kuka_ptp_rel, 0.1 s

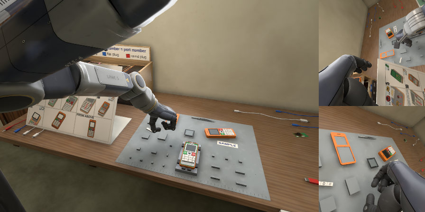R joints -97 58 121 91 -89 -40 60, 383 -101 877, -1 0 -100, 65 -76 0, 7, tips 17 31 107, 18 61 108, 6 43 74, -10 40 66, -21 39 60. L joints 62 61 -63 107 86 -90 -29, 429 196 1152, 0 0 -100, -42 91 0, 96, tips 15 12 123, 21 -106 124, 4 -106 125, -13 -107 122, -28 -104 102. Torso joints 731. Base. Camera -141 -245 1294, 83 25 -49, 29 -96 1

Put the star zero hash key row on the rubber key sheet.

R: PTP_REL {A1 1.38, A2 -0.57, A3 -1.30, A4 -2.34, A5 1.99, A6 2.06, A7 -5.10}
R: GRIP(2.7)
R: SET_thumb({thumb_x -1.0, thumb_y -2.7, thumb_z 2.4})
R: SET_index({index_x -1.1, index_y 6.6, index_z 2.3})
R: SET_middle({middle_x 0.0, middle_y 1.1, middle_z 2.3})
R: SET_ring({ring_x 1.0, ring_y 0.0, ring_z 1.3})
R: SET_little({little_x -0.1, little_y -1.0, little_z 1.3})
